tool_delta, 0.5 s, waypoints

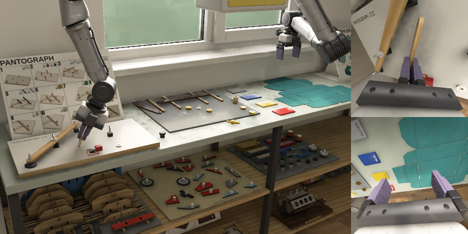R 548 410 1808, 0 100 0, 87 0 50, 94. L -297 541 1154, -45 89 -5, 89 45 11, 5. Base. Camera 600, 1 38 93, 100 -2 0

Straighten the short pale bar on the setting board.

R500500500 L514504507513523542495 B500500500
